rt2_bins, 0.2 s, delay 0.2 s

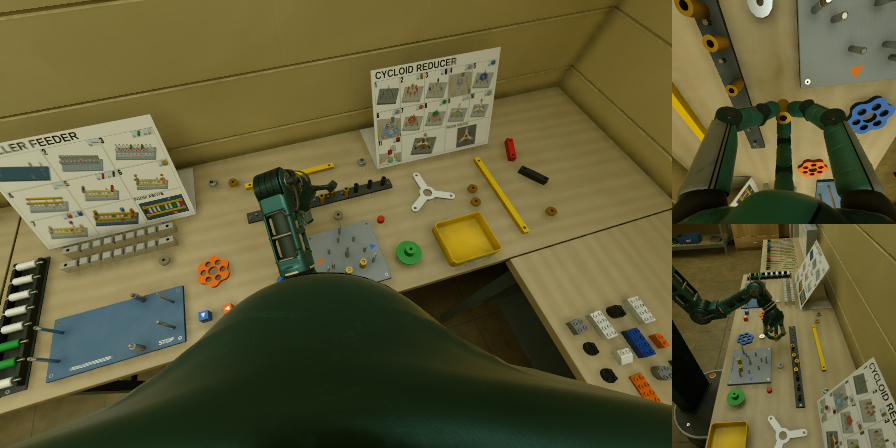R 510 61 88, 1 1 -100, -91 42 -1, 11, tips 0 -15 151, 11 7 152, -12 7 152. Base. Camera 95 -6 792, 48 -4 -88, -8 -100 0

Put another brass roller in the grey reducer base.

0 96 108 128 129 128 125 255 128 128 128 128 128 128 128 128 128 128 128 128
